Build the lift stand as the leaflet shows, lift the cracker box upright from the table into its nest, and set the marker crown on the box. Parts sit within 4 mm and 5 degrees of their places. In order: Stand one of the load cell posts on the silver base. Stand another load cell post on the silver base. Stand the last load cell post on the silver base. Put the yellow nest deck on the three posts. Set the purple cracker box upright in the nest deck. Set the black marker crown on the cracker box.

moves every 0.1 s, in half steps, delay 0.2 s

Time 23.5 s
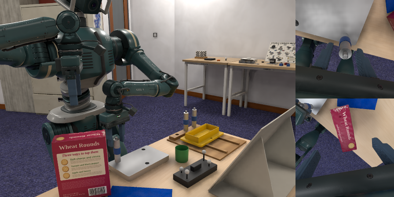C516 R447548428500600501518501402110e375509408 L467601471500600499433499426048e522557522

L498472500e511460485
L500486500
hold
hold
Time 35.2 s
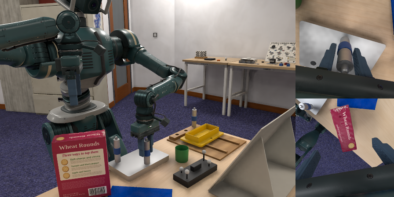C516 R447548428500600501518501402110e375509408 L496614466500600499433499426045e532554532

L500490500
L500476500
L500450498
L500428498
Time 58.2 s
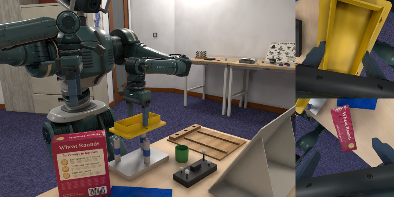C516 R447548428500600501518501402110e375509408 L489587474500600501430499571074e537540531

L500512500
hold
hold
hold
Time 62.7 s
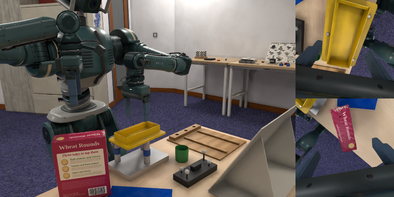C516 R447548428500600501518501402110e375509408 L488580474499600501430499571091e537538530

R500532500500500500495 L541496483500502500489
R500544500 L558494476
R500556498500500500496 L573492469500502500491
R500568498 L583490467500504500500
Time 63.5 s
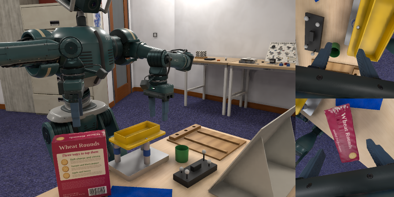C516 R447569428499600501519501402087e374517408 L514577464498600500432499573049e541533534

R500558500e502512500 L575492468500502498500
R500550500 L566492472
R500542500500500498503 L554492477500502500500
R500534500 L541494481
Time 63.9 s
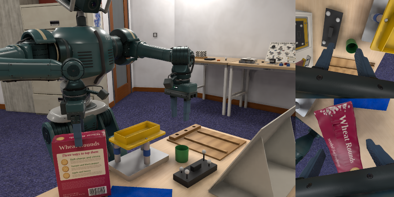C516 R447583428499600501519501402087e374520408 L532575457499600501433499574045e539529530

R500526500500500500496 L534494485498502498500
R500518500 L523498491
R500510500 L513500495
L505500497
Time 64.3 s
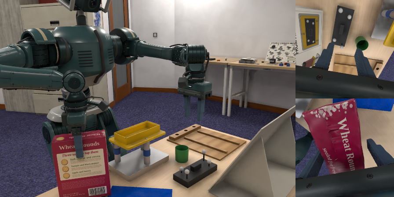C516 R447590428499600501519501402086e375522408 L540574453499600500434499575045e538527528

L502500500
R500500500 L500500500500502500500
hold
hold
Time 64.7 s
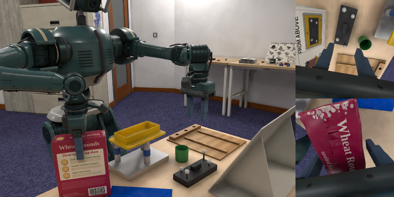C516 R447591428499600501519501402085e375523408 L542574453499600500434499575045e538527528

hold
R500500500500500500495
hold
R500500500500500500495
hold
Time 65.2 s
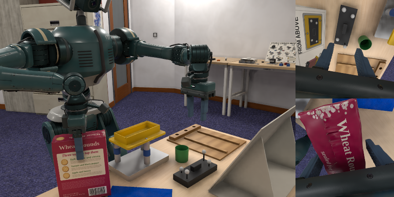C516 R447591428500600501519501402080e375523408 L541574453499600500435499576045e538527528

R500500500500500500495
hold
R500500500500500500495
hold
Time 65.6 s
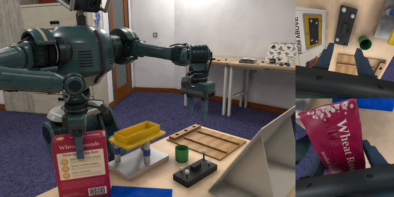C516 R447591428500600501519501402071e375523408 L541574453499600500435499576045e538527528

R500500500500500500495
hold
R500500500500500500495
hold
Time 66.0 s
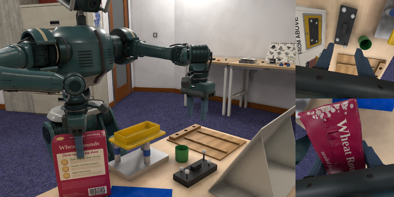C516 R447591428500600501519501402061e375523408 L541574453499600500435499576045e538527528

hold
hold
R500500502500500500495
hold
hold
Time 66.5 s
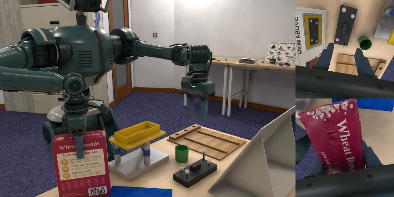C516 R447591428500600500519500402059e375523408 L541574453499600500435499576045e538527528

R500500500
hold
R500496500
R500492500
R500480500
R500466500
R500452500
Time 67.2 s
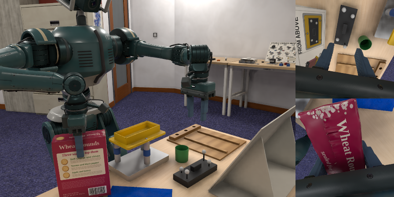C516 R447590428499600500519501402059e375522408 L541574453499600500435499576045e538527528

R502438500
R502426500
R502420500500496500500
R502420500500492500500
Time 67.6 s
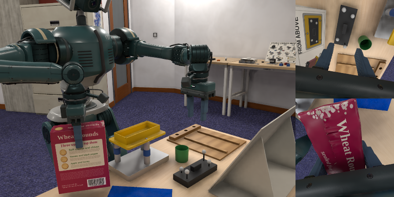C516 R447579428499600500519501402059e374518408 L541574453499600500435499576045e538527528

R502418500500488500500e500468502
R502420502500486500500 Le502496500
R505422505500486498500
R511430512500486498500
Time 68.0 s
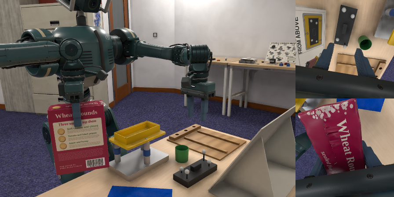C516 R447562428499600501526501403059e374512408 L541575453499600500435499576045e538528528

R516444519500484500500
R526454525500484500500
R532462534500484500500
R538474543500484500500
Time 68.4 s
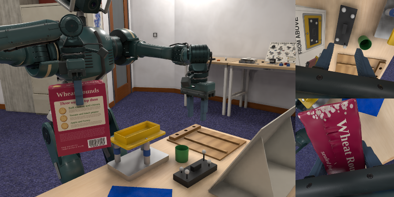C516 R450548431499600501537501407059e380506408 L541574453499600500435499576045e538527528

R545484550500484500500
R550492555500484500500
R553496560500484500500
R556498564500484498500
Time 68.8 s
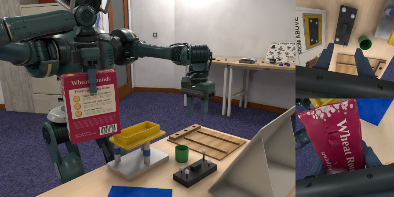C516 R458544441499600501548501412059e394502407 L541574453499600500435499576045e538527528

R556498564500484498500
R556498562500484500500
R555498560500484500500
R553498559500484500500
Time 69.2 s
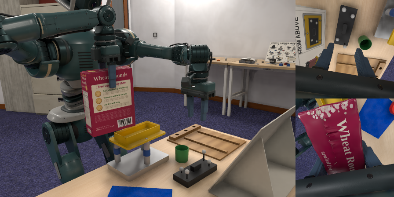C516 R470544455499600500559500419059e413500410 L541574453499600500435499576045e538527528

R550498555500486498500
R545498548502488498500
R537500541502492500500
R529508533500496500500
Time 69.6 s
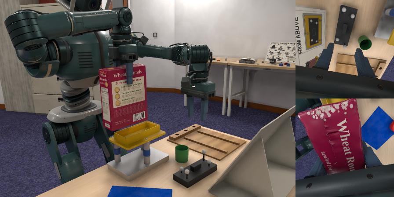C516 R482544467499600500567500426059e429498416 L541574453499600500435499576045e538527528

R524516526
R516522517500498500500
R508526509
R503522504
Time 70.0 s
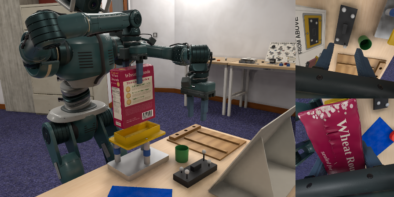C516 R488546474499600500569500428059e436499420 L541574453499600500435499576045e538527528

R500512502
R500504500
hold
R500498500
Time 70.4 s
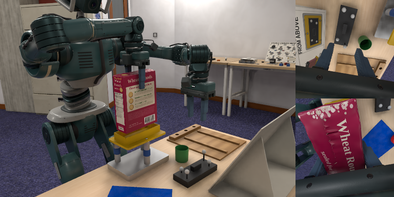C516 R489551475499600500570501429059e437501420 L541574453499600500435499576045e538527528

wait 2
R498500500
R498504500
R500508500
R500510500
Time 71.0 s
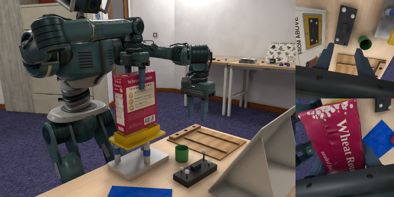C516 R488551475499600500570501429059e437502420 L541574453499600500435499576045e538527528

R500510500
R500508500
R500508500
R500510500
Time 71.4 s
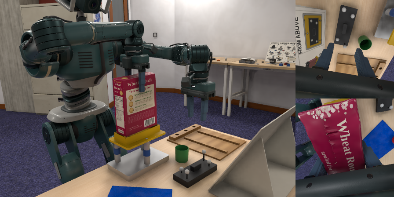C516 R489554475499600500570501428059e437503419 L541574453499600500435499576045e538527528

R500510500
R500508500
R500508500
R500510502
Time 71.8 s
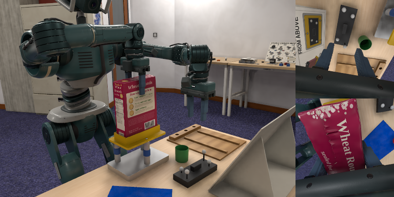C516 R489556474499600500570501428059e437504419 L541574453499600500435499576045e538527528

R500510500
R500508500
R500508500e498498498
R498508500
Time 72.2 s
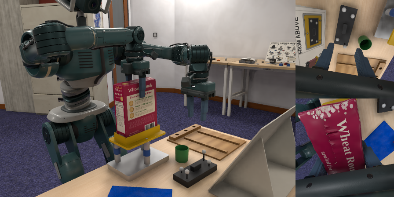C516 R489559474499600500570501429059e437506419 L541574453499600500435499576045e538527528

R498508500
R500512500
R500498500
R498496498
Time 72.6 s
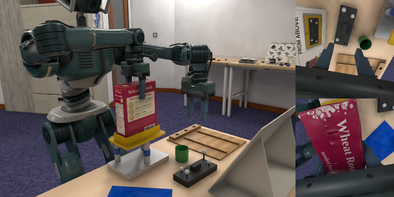C516 R489560475499600499570500429059e438505420 L541574453499600500435499576045e538527528

hold
hold
hold
hold
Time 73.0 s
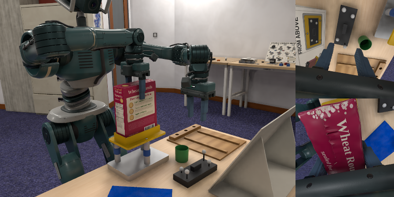C516 R488560475499600500570501429059e437505419 L541574453499600500435499576045e538527528

R500500500
R500502502500500500526
hold
R500502500
hold
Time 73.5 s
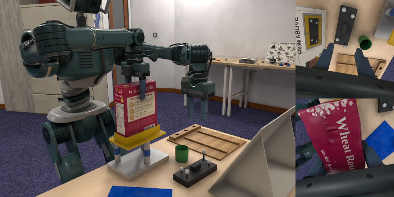C516 R489560475499600500570501429072e437505419 L541574453499600500435499576045e538527528

hold
hold
R500498500
R500492500
R500480500
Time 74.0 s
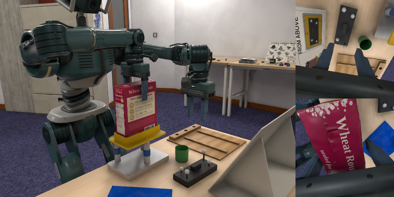C516 R489560475499600500570501429085e437505419 L541574453499600500435499576045e538527528

R500462500
R500444500
R500434500
R500430502
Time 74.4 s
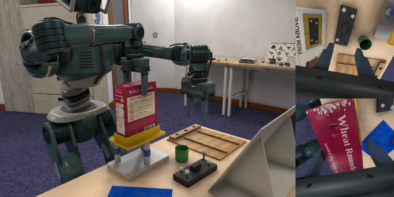C516 R489553475499600500570501428085e437502420 L541574453499600500435499576045e538527528

R500440502
R500452500
R500468500
R500482500
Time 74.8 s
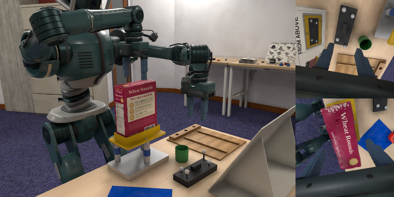C516 R489539475499600500570501429085e436495421 L541574453499600500435499576045e538527528

R500492500
hold
hold
hold
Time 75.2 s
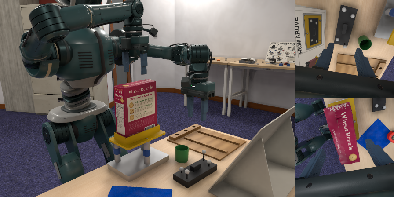C516 R489537475499600500570501429085e436494422 L541574453499600500435499576045e538527528

R497500495500500500503 L500504500500500500503
R490502490500500500507 L500508500
R478502482 L500516500500500500496
R468500474500500500504 L500524500500500500494
R455498462 L502534500
R446500454500500500504 L502544500
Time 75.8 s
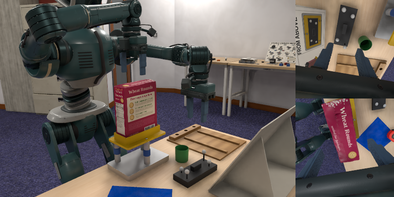C516 R485537472499600500570501429096e431495418 L541577453499600500435499576042e538529528

R438500445 L500552500
R430500439500500500504e409510466 L500560500
R426502438 L500566500
R424502440500500502503 L498570500500500500497
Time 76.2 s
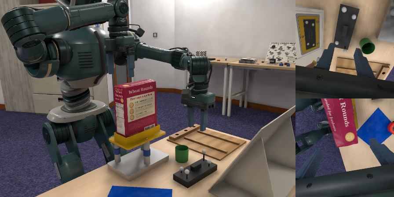C516 R473537461500600500570500429104e415498411 L542587453499600500435499576042e537534528

R426500440 L498570500
R426498438500500500503 L500568500
R424498438 L500564500
R426500440 L500556500
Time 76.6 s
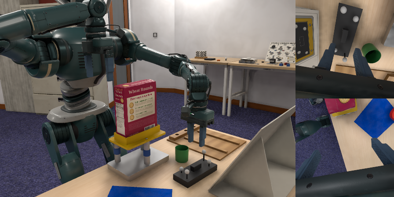C516 R457537448500600501570501429110e393503407 L541602453499600500435499576039e535541527

R436500446 L500548500
R443500451 L502544500
R451500459 L502540500
R458500466 L500534500e493508495
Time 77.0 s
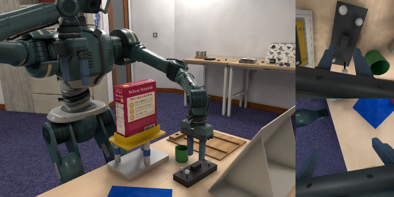C516 R442537435500600501570500429110e373508409 L542614453499600501435499576039e532546526

R466500472e460504514 L500526500
R473500477 L502518500e495506497
R483500485e480502510 L500512500
R490500490 L498510502
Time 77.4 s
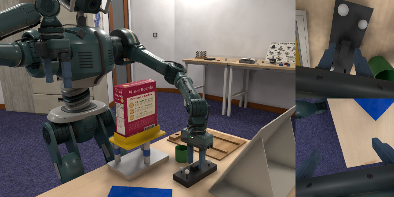C516 R433537428500600501570501429110e364511412 L542620453499600500435499576039e530547524

hold
L500502500
hold
hold
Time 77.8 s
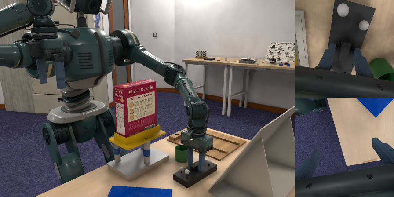C516 R431537426500600500570500429110e362511413 L542622453499600500435499576039e530549525

L500500500500500500493
hold
L500500500500500500493
hold
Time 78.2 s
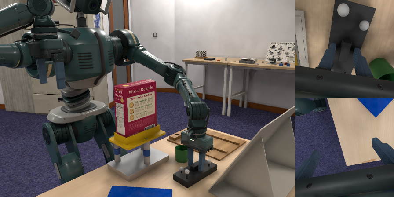C516 R431537426500600500570500429110e362511413 L542622453499600500435499576032e530549525

L500500500500500500493
hold
L500500500500500500493
hold
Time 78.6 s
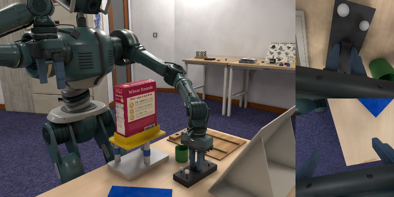C516 R431537426500600500570500429110e362511413 L542622453499600500435499576019e530549525

L500500500500500500493
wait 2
L500494500
L500486502
L500470500
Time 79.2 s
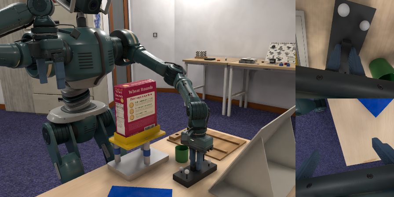C516 R431537426500600500570500429110e362511413 L542622453499600500435499576017e530549525

L500458500
L500442500
L500428498
L500416498
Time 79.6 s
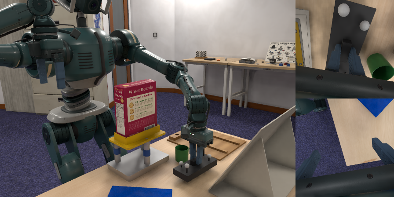C516 R431537426500600500570501429110e362511413 L542613453499600500435499576017e533545527

L498408500e518452507
L494402501
L492402502
L486406501
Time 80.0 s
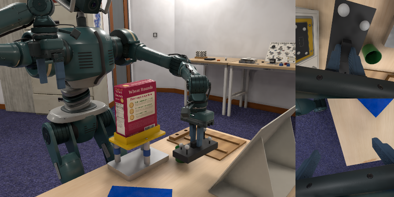C516 R431537426500600500570501428110e362510413 L541594453499600500435499576017e537536528

L484406501
L480406504500498500500
L478404502
L478406502500498500500e501450494
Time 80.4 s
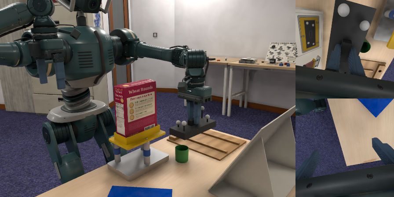C516 R431537426500600500570501428110e362510413 L538573453499600500434499575017e539528528

Re504504497 L476406503
L476410505500498500500e497444495
Re502506500 L475414505502496500500e495430497
L466422505e492428500
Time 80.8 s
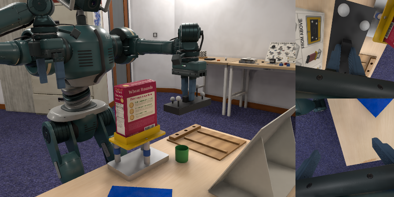C516 R431537426500600500570501429110e362510413 L533553454499600500433500575017e539517527

Re504508499 L458438507500498502500e490442502
L451446508e491448504
L443460512500498500500e491452504
L437474513500496500500e491460504
